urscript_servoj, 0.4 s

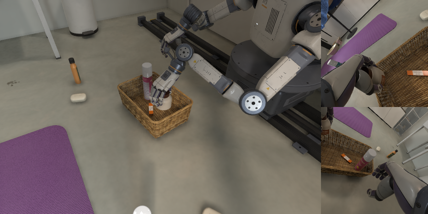R joints 34 42 -38 126 30 -94 50, 501 -187 242, 0 0 -100, 100 1 0, 44, tips 15 17 124, 21 76 125, 4 76 125, -13 77 122, -28 79 109. L joints 40 10 -39 93 0 -98 57, 617 102 195, 0 0 -100, -92 -39 0, 57, tips 15 -10 124, 21 -79 125, 4 -86 125, -13 -84 121, -28 -78 109. Torso joints 11. Base. Camera 772 833 817, -15 -73 -67, -98 21 0
servoj([0.5962, 0.7321, -0.6642, 2.2018, 0.5237, -1.6389, 0.8654]) # right
rq_move(137) # right
set_thumb([0.015, 0.017, 0.124]) # right
set_index([0.021, 0.076, 0.125]) # right
set_middle([0.004, 0.076, 0.125]) # right
set_ring([-0.013, 0.077, 0.122]) # right
set_little([-0.028, 0.079, 0.109]) # right
servoj([0.6938, 0.1798, -0.6828, 1.6193, 0.0077, -1.7158, 0.9887]) # left
rq_move(103) # left
set_thumb([0.015, -0.010, 0.124]) # left
set_index([0.021, -0.079, 0.125]) # left
set_middle([0.004, -0.086, 0.125]) # left
set_ring([-0.013, -0.084, 0.121]) # left
set_little([-0.028, -0.078, 0.109]) # left
set_torso([0.011])
set_base([0.000, 0.000, 0.0000])

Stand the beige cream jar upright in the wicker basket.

servoj([0.5956, 0.7327, -0.6634, 2.2026, 0.5239, -1.6379, 0.8657]) # right
set_index([0.021, 0.077, 0.125]) # right
set_middle([0.004, 0.077, 0.125]) # right
servoj([0.7093, 0.0460, -0.7613, 1.5479, -0.0806, -1.7729, 1.0924]) # left
rq_move(142) # left
set_thumb([0.015, -0.046, 0.116]) # left
set_index([0.020, -0.062, 0.122]) # left
set_middle([0.004, -0.073, 0.123]) # left
set_ring([-0.012, -0.079, 0.121]) # left
set_base([0.000, 0.000, 0.0001])
